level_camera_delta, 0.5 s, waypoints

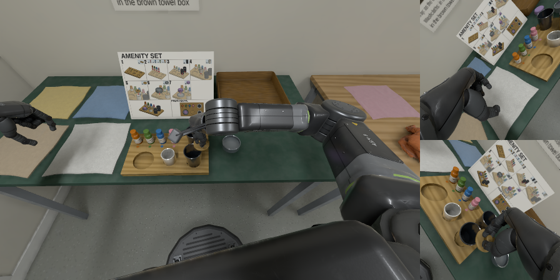R -34 437 327, 0 100 0, -44 0 90, 7, tips 15 29 125, 24 48 125, 6 55 125, -10 43 56, -22 42 51. L -496 370 297, 0 100 0, -38 0 -92, 27, tips 15 -18 124, 16 -76 125, 6 -43 74, -10 -40 66, -21 -39 60. Base. Head -12 52. Camera 592, 0 80 60, 100 -1 0

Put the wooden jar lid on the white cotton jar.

R380510502500485501493t500511497i498497499m500494497r500500500l500500500 L500499500500500500499t500500500m500500500r500500500l500500500 B500500500
